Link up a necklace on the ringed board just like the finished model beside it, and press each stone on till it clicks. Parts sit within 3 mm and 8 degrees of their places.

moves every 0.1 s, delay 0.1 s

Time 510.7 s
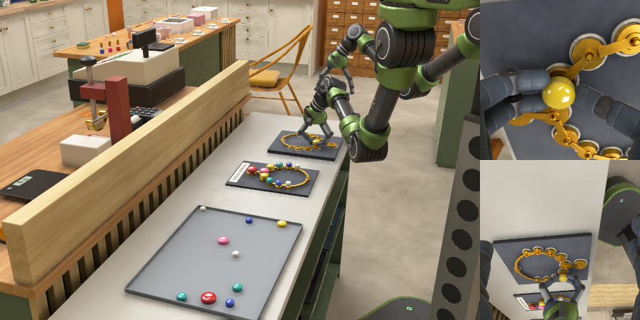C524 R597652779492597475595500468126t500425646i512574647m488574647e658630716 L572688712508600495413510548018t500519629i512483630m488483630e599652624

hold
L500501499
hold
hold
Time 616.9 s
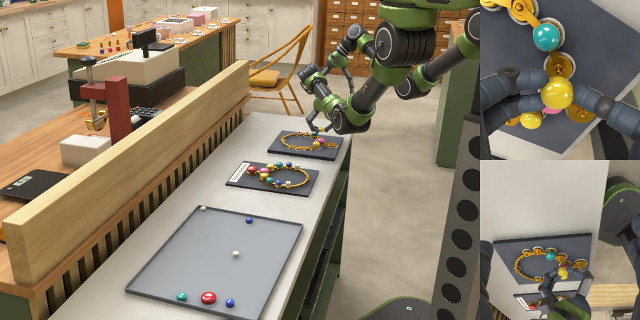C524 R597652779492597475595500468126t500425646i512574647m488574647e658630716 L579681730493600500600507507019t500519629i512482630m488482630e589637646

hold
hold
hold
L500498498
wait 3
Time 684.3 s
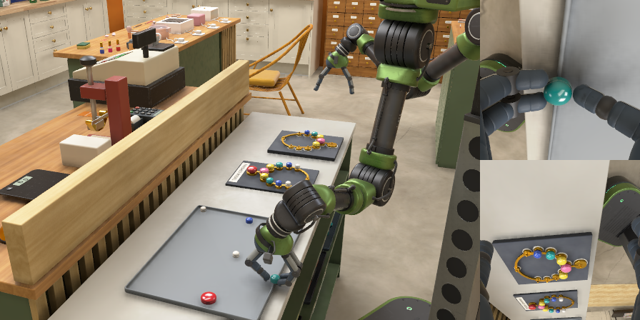C524 R597652778492597475595500468126t500425646i512574647m488574647e658630716 L522692508505600498405505531021t500520629i512482631m488482631e589656567

hold
L502500499500500499500
L501500499
hold
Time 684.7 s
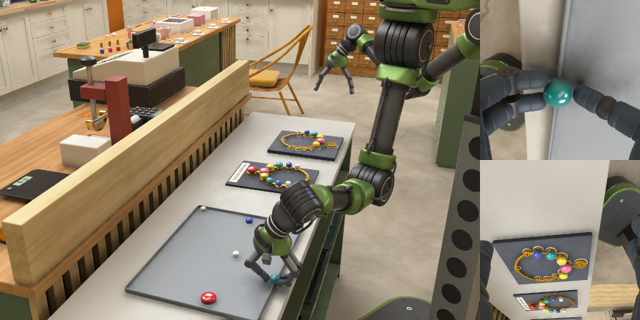C524 R597652778492597475595500468126t500425646i512574647m488574647e658630716 L522693508507600498405507531021t500520629i512482631m488482631e589656567

hold
hold
Lt500495500i500505500m500505500
hold
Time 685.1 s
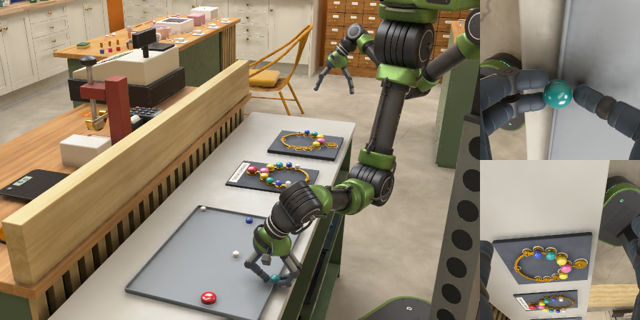C524 R597652778492597475595500468126t500425646i512574647m488574647e658630716 L521693508507600498405507531018t500518629i512483631m488483631e589656567

Li500505500m500505500
Lt500499499i500501499m500501499
Lt500497498i500502498m500502498
Lt500496497m500503498
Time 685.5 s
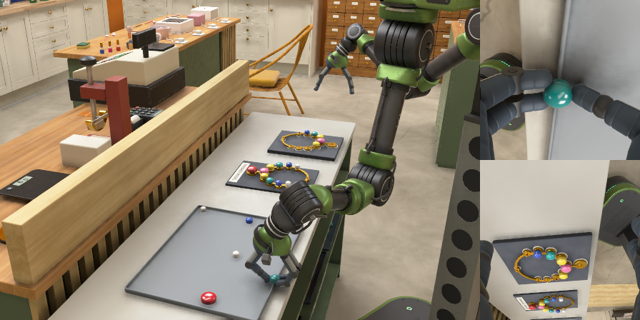C524 R597652778492597475595500468126t500425646i512574647m488574647e658630716 L522693508507600498405507531016t500518630i512485631m488484631e589656567

hold
Lt500496498i500503499
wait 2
L502497500
L502494500
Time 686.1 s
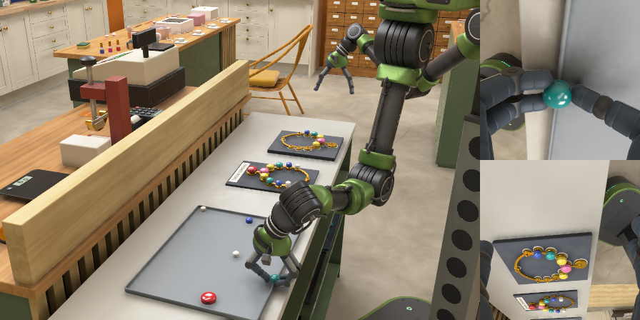C524 R597652778492597475595500468126t500425646i512574647m488574647e658630716 L522693508507600498405507531015t500517629i512485630m488484631e589656567

L502487504500501500500
L502481511500503500500
L504481527500506500500
L506485543500510500500
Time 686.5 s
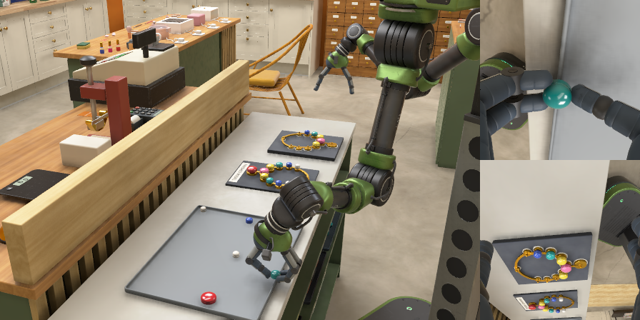C524 R597652778492597475595500468126t500425646i512574647m488574647e658630716 L522688510507600498406507533015t500517629i512485630m488484631e589657568

L507491555500512500500
L506495560500514500500
L506497562500514500500
L506497562501515500500
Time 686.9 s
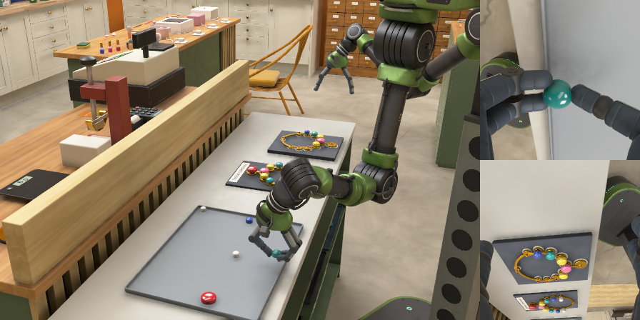C524 R597652778492597475595500468126t500425646i512574647m488574647e658630716 L524685529507600496412508547015t500517629i512485630m488484631e596659578

L506496563501514500500
L506496563501514500500
L506495563501514500500
L506495563501514500500
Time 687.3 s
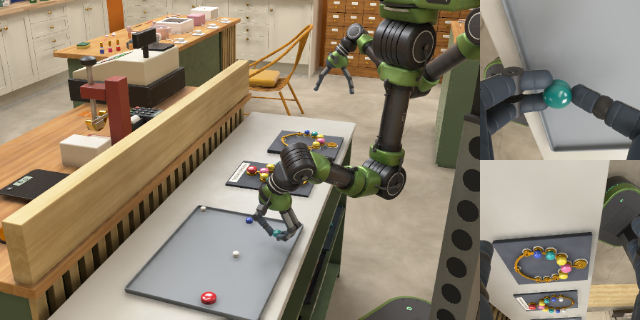C524 R597652778492597475595500468126t500425646i512574647m488574647e658630716 L525684554506600494422508563015t500517629i512485630m488484631e604660586

L506495563501514500500
L506495563501514500500
L507496563501515500500
L507496564501515500500
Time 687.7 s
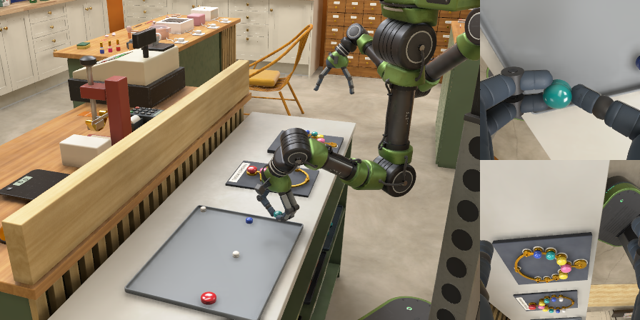C524 R597652778492597475595500468126t500425646i512574647m488574647e658630716 L527683573505600493433508574015t500517629i512485630m488484631e612660589

L508497564501514500500
L508496563501514500500
L509496561501514500500
L510497560501514500500
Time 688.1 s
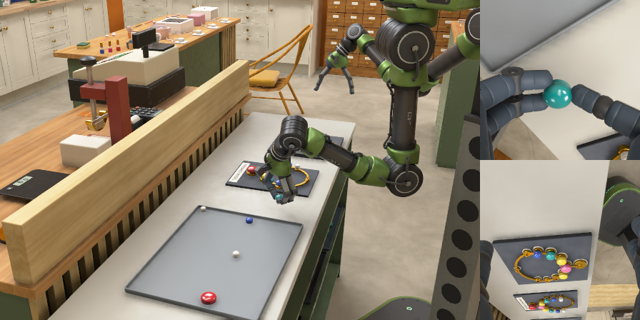C524 R597652779492597475595500468126t500425646i512574647m488574647e658630716 L530681595504600492447509584015t500517629i512485630m488484631e615660587

L512498560502512500500
L515499560502511500500
L518499561502511500500
L520499561501511500500
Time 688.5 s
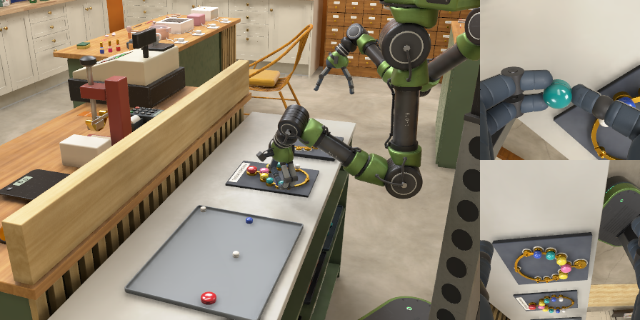C524 R597652779492597475595500468126t500425646i512574647m488574647e658630716 L534681616503600492460508591015t500517629i512485630m488484631e615660584

L520499562501510500500
L520499562501510500500
L519499562501510500500
L518499562501510500500
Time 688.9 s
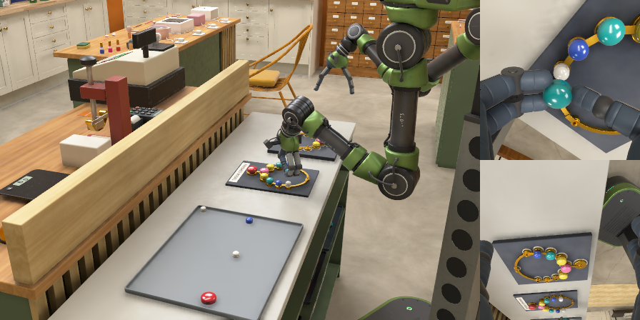C524 R597652779492597475595500468126t500425646i512574647m488574647e658630716 L542681640502600491473509596015t500517629i512485630m488484631e610660584

L518499561501510500500
L519499560501510500500
L520500559502510500500
L520500559501510500500
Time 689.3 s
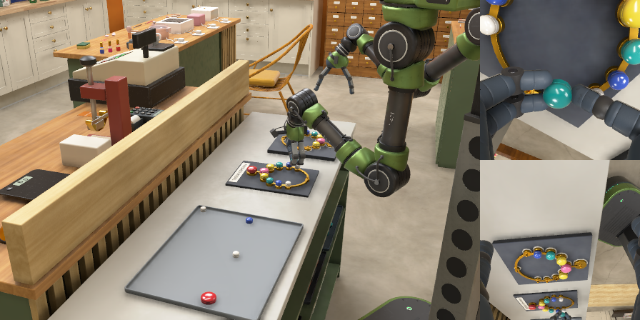C524 R597652779492597475595500468126t500425646i512574647m488574647e658630716 L547681659500600491484509598015t500517629i512485630m488484631e603660590

L521501560501510499500
L521500561501509499500
L522501561501508500500
L522501560501507500500
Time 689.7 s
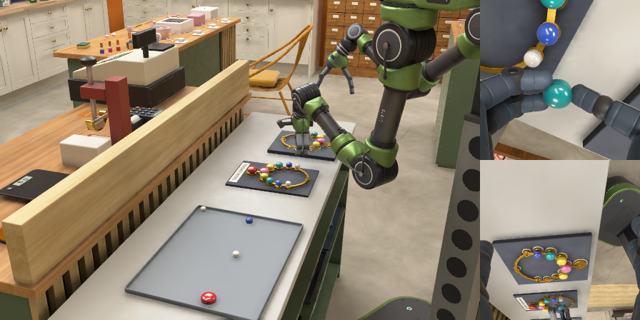C524 R597652779492597475595500468126t500425646i512574647m488574647e658630716 L554681680500600491495509600015t500517629i512485630m488484631e597659601

L521501558501507500500m500504498
L519501555501506500500
L516501546501505500500
L513500537
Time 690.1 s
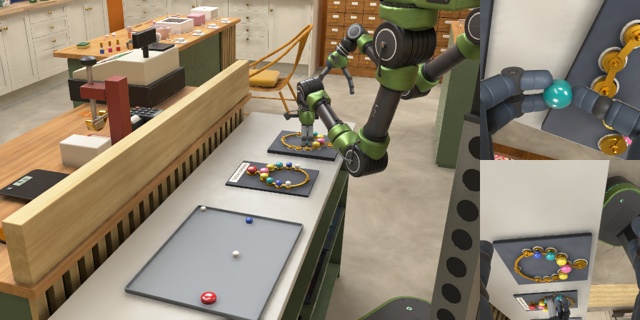C524 R597652779492597475595500468126t500425646i512574647m488574647e658630716 L561682700499600491503509600015t500517629i512485630m488485630e594655615

L508499523501502500500
L505498513t500497499i500502499m500503499
L502499504t500498499m500502499
hold
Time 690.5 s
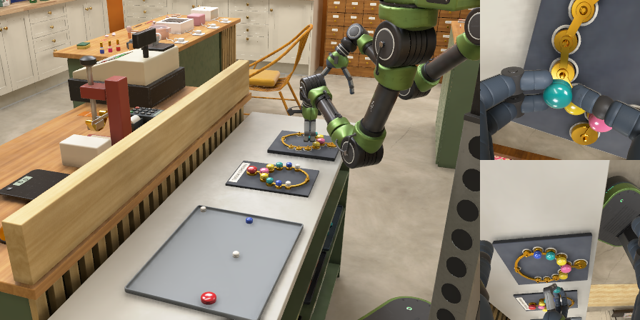C524 R597652779492597475595500468126t500425646i512574647m488574647e658630716 L564682708499600492506508599015t500517629i512485630m488485630e593654619

hold
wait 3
L499500498
hold
hold
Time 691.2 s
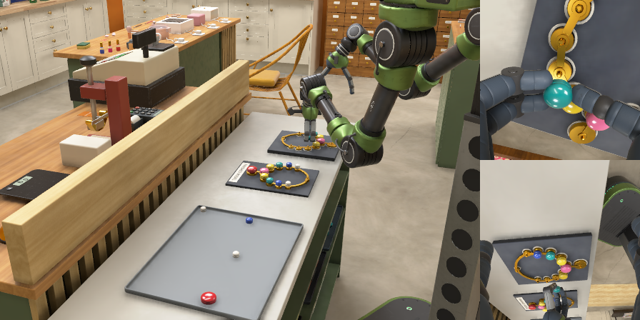C524 R597652779492597475595500468126t500425646i512574647m488574647e658630716 L564682708499600492506508600015t500517629i512485630m488485630e593654619

hold
L500500499
L500502499
L500505498
L500508498
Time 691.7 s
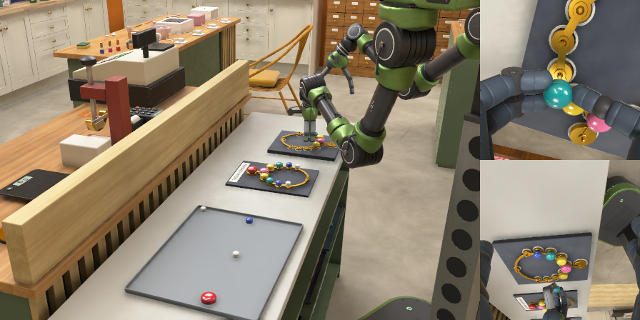C524 R597652779492597475595500468126t500425646i512574647m488574647e658630716 L564683708499600492506508600015t500517629i512485630m488485630e593654619

L500509498
L500508498
L500507499
L500506499
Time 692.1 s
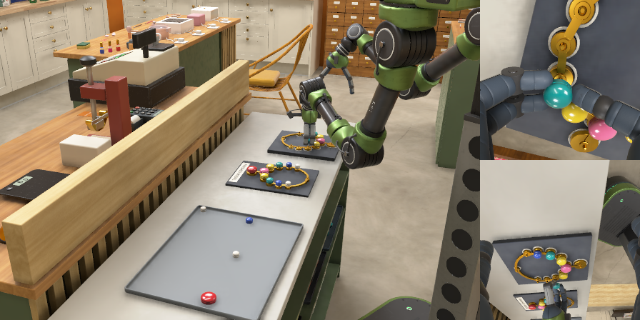C524 R597652779492597475595500468126t500425646i512574647m488574647e658630716 L564686708499600492506508600015t500517629i512485630m488485630e594654618

L500505499
hold
hold
hold
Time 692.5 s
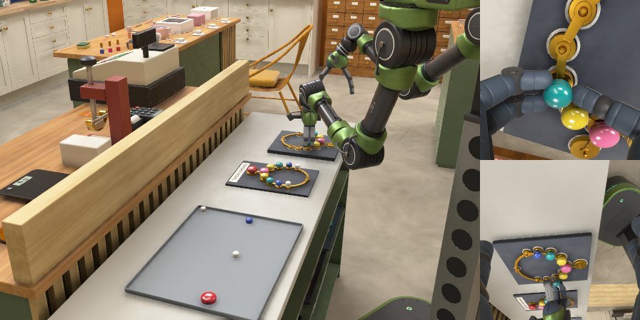C524 R597652779492597475595500468126t500425646i512574647m488574647e658630716 L564687708499600492506508600015t500517629i512485630m488485630e594654617

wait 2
L501500499
L501501499
L501502499
L501502499
hold
